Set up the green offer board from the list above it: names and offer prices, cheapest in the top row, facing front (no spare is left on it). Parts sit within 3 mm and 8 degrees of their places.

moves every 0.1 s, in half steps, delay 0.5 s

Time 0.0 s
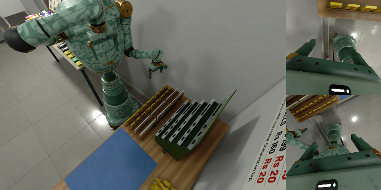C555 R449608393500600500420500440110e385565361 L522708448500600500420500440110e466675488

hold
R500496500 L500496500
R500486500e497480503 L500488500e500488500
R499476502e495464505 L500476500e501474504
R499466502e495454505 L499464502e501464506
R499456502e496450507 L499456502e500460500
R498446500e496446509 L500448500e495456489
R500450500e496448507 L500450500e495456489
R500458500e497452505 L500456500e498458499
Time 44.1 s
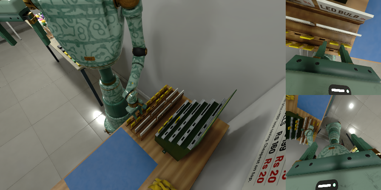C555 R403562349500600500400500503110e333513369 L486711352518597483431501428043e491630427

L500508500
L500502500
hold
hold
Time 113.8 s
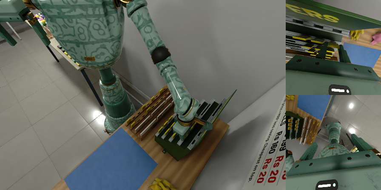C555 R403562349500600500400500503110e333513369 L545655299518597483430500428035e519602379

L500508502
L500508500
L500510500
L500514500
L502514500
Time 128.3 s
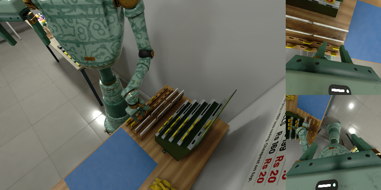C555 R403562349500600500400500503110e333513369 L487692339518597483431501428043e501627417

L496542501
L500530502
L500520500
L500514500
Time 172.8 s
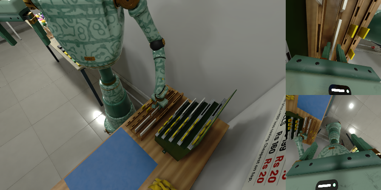C555 R403562349500600500400500503110e333513369 L522715371500600500428500570020e518621432

hold
hold
hold
L500500500500500500480
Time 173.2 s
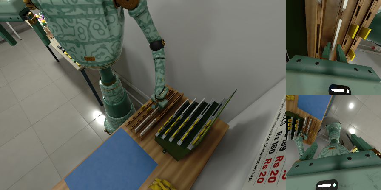C555 R403562349500600500400500503110e333513369 L522716371500600500428500569020e518621432

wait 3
L500488500
L500470502
L506446499
L517424492e526484523
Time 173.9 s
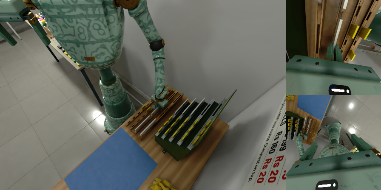C555 R403562349500600500400500503110e333513369 L522716371500600500428500569005e518621432

L531412485500500500500e532480513
L542412478
L553416473500500498500
L561418469
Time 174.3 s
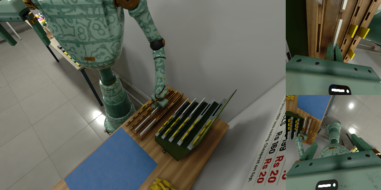C555 R403562349500600500400500503110e333513369 L522713371500600500428500569005e519621433

L564420467
L566422464
L570426465500500498500e534468471
L574430464
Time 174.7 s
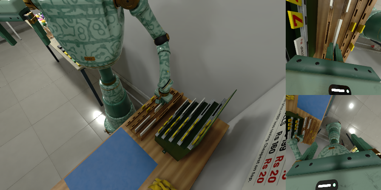C555 R403562349500600500400500503110e333513369 L529695368501600499428501569005e527616437

L576432466498500499500
L578430463
L579434461
L583440458499500496500
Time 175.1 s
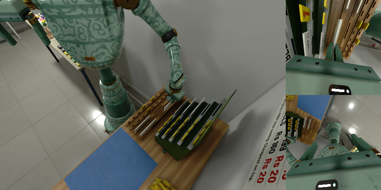C555 R403562349500600500400500503110e333513369 L543677361501600499428502569005e537608432

L583450458e509476442
L579458461
L565480471498500499500
L546506479497500497500
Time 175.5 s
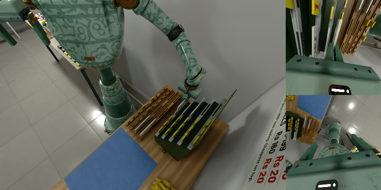C555 R403562349500600500400500503110e333513369 L560662353502600498428503570005e544600425

L526522488
L509522496
L500516500
L498510500
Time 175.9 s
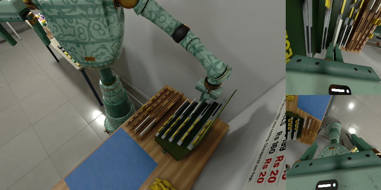C555 R403562349500600500400500503110e333513369 L578651344503600498428504570005e547593411

L498506500
hold
hold
L500500500
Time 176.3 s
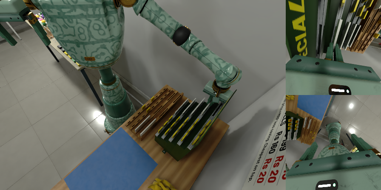C555 R403562349500600500400500503110e333513369 L585653340504600497428505570005e545592404

hold
hold
hold
L498502500
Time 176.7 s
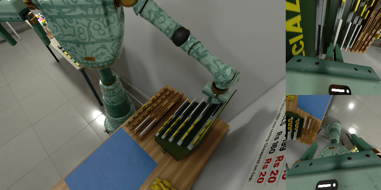C555 R403562349500600500400500503110e333513369 L585655340504600496428506570005e545593404

L498504500
L500508500
L500510500
L498510500
L499508502
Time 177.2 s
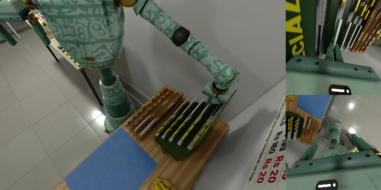C555 R403562349500600500400500503110e333513369 L585655340504600496428506570005e545593404

L500510502
L500510502
L498508500
L498506500
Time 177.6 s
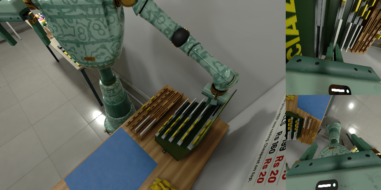C555 R403562349500600500400500503110e333513369 L585657340504600496428505570005e544594403

hold
hold
hold
L498502500500500500515
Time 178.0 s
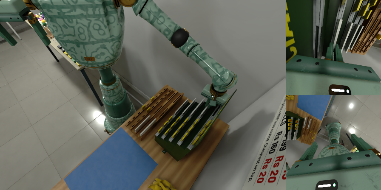C555 R403562349500600500400500503110e333513369 L585660340504600496428506569005e544594403

hold
L500500500
hold
hold
L500496502
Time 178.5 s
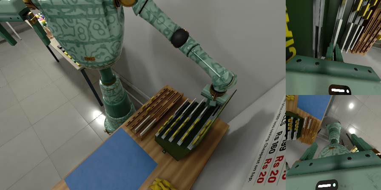C555 R403562349500600500400500503110e333513369 L585660340504600496428506569005e544594403

L499482502
L495466503
L482454502
L461454501502500501500
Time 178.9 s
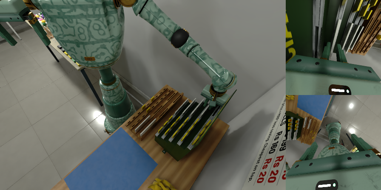C555 R403562349500600500400500503110e333513369 L585660340504600496428506569020e543594403

L430476500
L405502499
L393524500
L391538501503500503500e475538514
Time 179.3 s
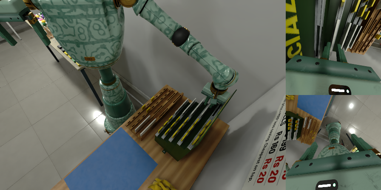C555 R403562349500600500400500503110e333513369 L584655340504600496428506569020e545594405

L393546500
L395550498501500504500
L399552497
L405554496500500502500
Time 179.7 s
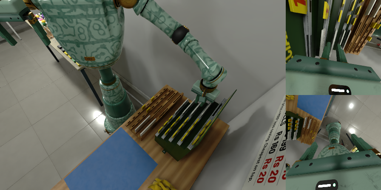C555 R403562349500600500400500503110e333513369 L567652340505600496428506569020e546595411

L407558497500500502500e453542490
L409562497500500502500e449542491
L411564498500500502500e448538489
L411566498500500502500e446536488
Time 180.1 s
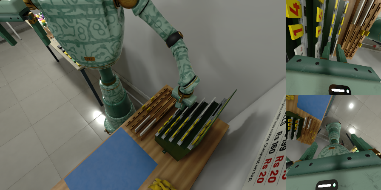C555 R403562349500600500400500503110e334513369 L544662340503600498428504569020e540603414

L413568498500500502500
L419568498500500502500
L423572504
L426578507
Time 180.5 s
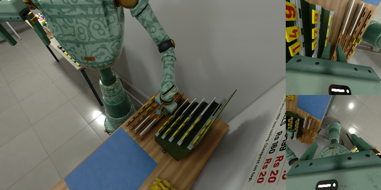C555 R403562349500600500400500503110e333513369 L524675339502600498428502569020e530612412

L443576509500500500500
L460568511
L479554509
L495542503
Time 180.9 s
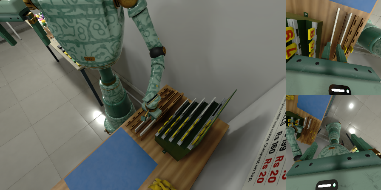C555 R403562349500600500400500503110e333513369 L505691338501600500428501569020e518619409

L502532501
L502522501
L500512502
L500504502
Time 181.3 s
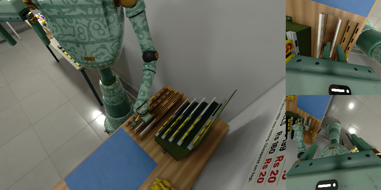C555 R403562349500600500400500503110e333513369 L493707340501600500428500569020e507623406

L500502502
hold
L500500500
hold
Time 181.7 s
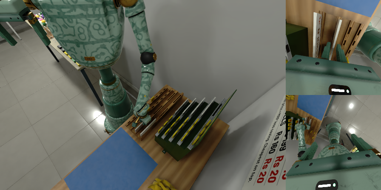C555 R403562349500600500400500503110e333513369 L493714340500600500428500569020e504623403

hold
L500498500500500502480
hold
L500500502500500500500
hold
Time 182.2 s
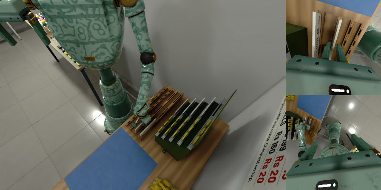C555 R403562349500600500400500503110e333513369 L493715341501600500428500569020e504623403

L500496500
L500482500
L502462501
L515436501
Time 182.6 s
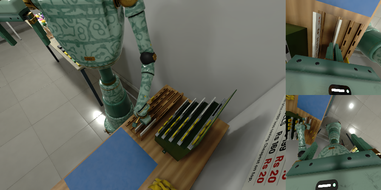C555 R403562349500600500400500503110e333513369 L493714340500600500428500569005e504623403

L531416499500500498500
L551412498497500497500
L565416497
L573418495500500498500
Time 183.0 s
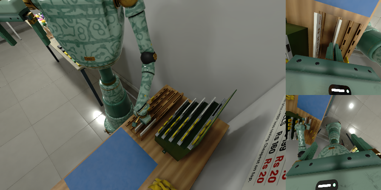C555 R403562349500600500400500503110e333513369 L493712341500600500428500569005e504623404

L579418494497500497500
L581424496
L583428497500500498500e547470508
L585428497497500497500
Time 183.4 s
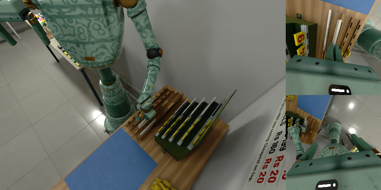C555 R403562349500600500400500503110e333513369 L502694340502600498428503569005e513622410

L588428498497500497500
L589428496497500497500
L589432494497500497500
L591434493497500497500
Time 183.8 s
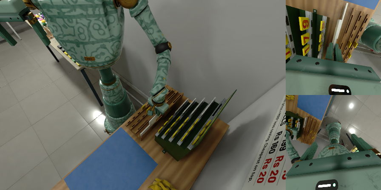C555 R403562349500600500400500503110e333513369 L519677339503600496428505569005e526616413

L591438493497500497500e530464495
L595440492497500497500e524466490
L599442493497500497500e525462486
L599444491497500495500e523464482
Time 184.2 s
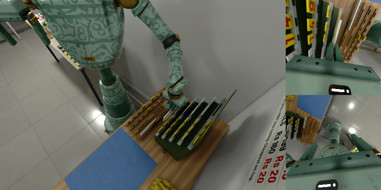C555 R403562349500600500400500503110e333513369 L539661338506600494428508569005e536607415

L597448492e517466477
L599454491497500495500
L594466488
L577488488497500497500
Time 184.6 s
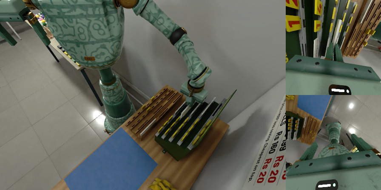C555 R403562349500600500400500503110e333513369 L560647337508599492428511569005e544598413

L555510489
L527520494499500496500
L508520498
L500514502
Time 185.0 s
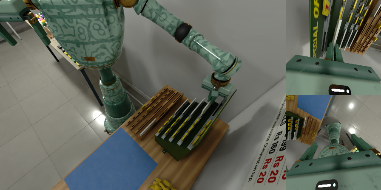C555 R403562349500600500400500503110e333513369 L582637335510599490429514569005e548590408

L499508502
hold
hold
hold
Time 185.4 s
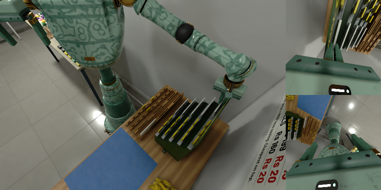C555 R403562349500600500400500503110e333513369 L592639333511599489429516569005e547587401

hold
hold
hold
hold
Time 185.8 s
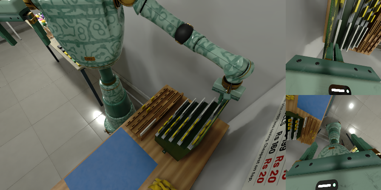C555 R403562349500600500400500503110e333513369 L592640333511599489429516569005e547588401

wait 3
L499500504
L501504504
L500508502
L500510500
L500512500
L500510500
hold
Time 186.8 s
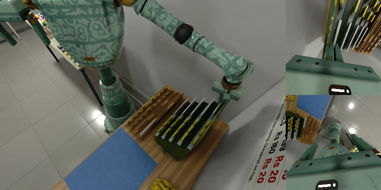C555 R403562349500600500400500503110e333513369 L592641333511599489429516569005e547588401

hold
hold
L500498500500500498514
L500498500500500498505
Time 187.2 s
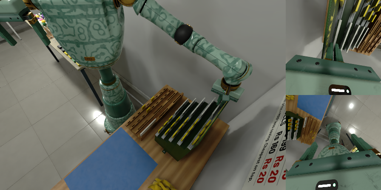C555 R403562349500600500400500503110e333513369 L592643333511599489429516569005e546588401

hold
hold
hold
hold
hold
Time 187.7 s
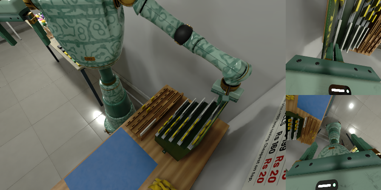C555 R403562349500600500400500503110e333513369 L592643333512599489429516569011e546589401

L499500502
L499496502
L499482504
L494466508
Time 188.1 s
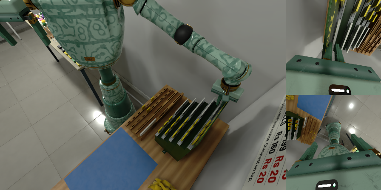C555 R403562349500600500400500503110e333513369 L592643333512599489429517569010e546589401

L472464523497502497500
L449472538494504493500e518512584
L429492549491508488500e507524601
L419516556490510484500e492534607
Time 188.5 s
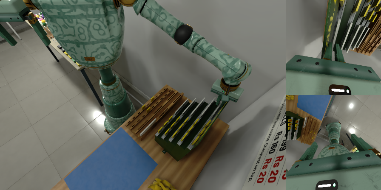C555 R403562349500600500400500503110e333513369 L592643333512599489429517569010e547589401

L417534558490510484500e476544600
L421542559490510484500e463550595
L425548556490510484500e451548589
L423554559490512482500e443544589
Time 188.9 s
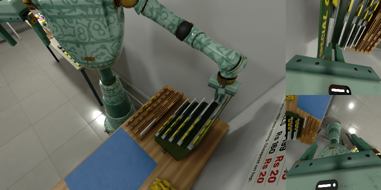C555 R403562349500600500400500503110e333513369 L586636338515598486431521569010e550589412

L426558560488512482500
L432558559488510482500
L437554556488510482500
L444550550490510482500
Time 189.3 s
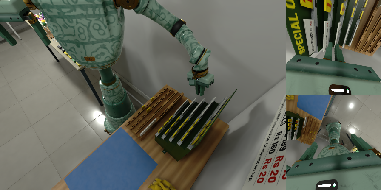C555 R403562349500600500400500503110e333513369 L569642350527593477440535572010e545598435

L459538536492508485500
L473526525493506489500
L487514513
hold
